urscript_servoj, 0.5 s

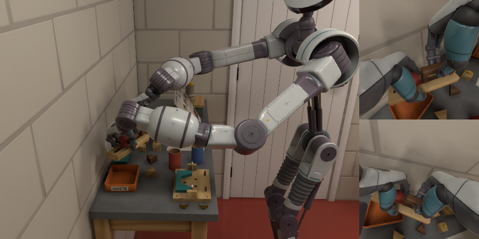R joints 87 6 -81 74 37 -90 101, 821 157 209, 10 15 -98, 85 -53 0, 18, tips 22 37 153, 29 75 154, 6 76 154. L joints 63 27 -30 61 72 -76 -14, 854 210 154, -22 -32 -92, -85 53 2, 52, tips 21 -19 153, 29 -91 154, 6 -91 154. Torso joints 555. Base. Camera 692 1512 815, -5 -92 -39, -100 5 0
servoj([1.5151, 0.1006, -1.4084, 1.2931, 0.6430, -1.5725, 1.7602]) # right
rq_move(216) # right
set_thumb([0.022, 0.037, 0.153]) # right
set_index([0.029, 0.075, 0.154]) # right
set_middle([0.006, 0.076, 0.154]) # right
servoj([1.1064, 0.4698, -0.5158, 1.0702, 1.2615, -1.3324, -0.2478]) # left
rq_move(144) # left
set_thumb([0.021, -0.019, 0.153]) # left
set_index([0.029, -0.091, 0.154]) # left
set_middle([0.006, -0.091, 0.154]) # left
set_torso([0.555])
set_base([0.000, 0.000, 0.0000])

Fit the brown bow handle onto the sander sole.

servoj([1.5164, 0.1010, -1.4059, 1.2969, 0.6436, -1.5768, 1.7603]) # right
rq_move(210) # right
set_thumb([0.022, 0.036, 0.153]) # right
set_index([0.030, 0.077, 0.155]) # right
set_middle([0.006, 0.077, 0.154]) # right
servoj([1.1060, 0.4703, -0.5157, 1.0713, 1.2621, -1.3334, -0.2467]) # left
rq_move(176) # left
set_thumb([0.023, -0.052, 0.146]) # left
set_index([0.030, -0.070, 0.149]) # left
set_middle([0.006, -0.078, 0.151]) # left
